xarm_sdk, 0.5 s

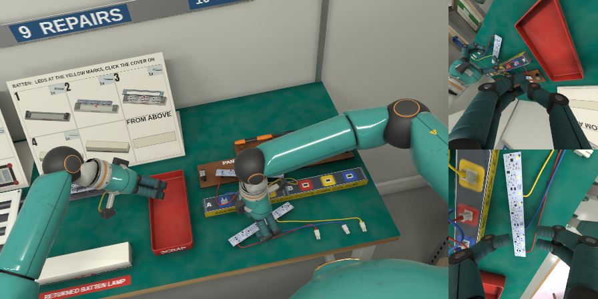R 401 103 39, 0 0 -100, -92 -39 0, 36, tips 0 -27 129, 12 26 131, -12 26 131. L 472 310 164, 16 -60 -78, 64 67 -38, 0, tips 0 3 144, 12 -4 145, -12 -2 146. Base. Camera -82 176 910, 65 -3 -76, -17 -98 -10
right.set_servo_cartesian([401.4, 103.3, 38.7, -179.9, 0.1, -67.2])
right.set_gripper_position(245)
right.move_thumb(0.0, -27.4, 129.4)
right.move_index(11.5, 25.9, 131.0)
right.move_middle(-11.5, 26.2, 130.7)
left.set_servo_cartesian([471.6, 309.5, 163.9, -154.3, 29.4, 149.8])
left.set_gripper_position(0)
left.move_thumb(0.0, 3.1, 143.7)
left.move_index(11.5, -3.5, 144.9)
left.move_middle(-11.5, -2.1, 146.0)
base.move(0.0, 0.0, 0.0)

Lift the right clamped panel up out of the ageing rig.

right.set_servo_cartesian([409.6, 106.8, 17.7, -179.9, 0.1, -67.7])
right.set_gripper_position(242)
right.move_thumb(0.0, -27.1, 129.4)
right.move_index(11.5, 26.0, 130.9)
right.move_middle(-11.5, 26.3, 130.6)
left.set_servo_cartesian([471.8, 309.5, 163.5, -154.3, 29.3, 149.7])
left.set_gripper_position(3)
left.move_thumb(0.0, -4.5, 139.9)
left.move_index(11.5, 2.7, 142.7)
left.move_middle(-11.5, 6.3, 142.0)
base.move(-0.1, 0.0, 0.0)
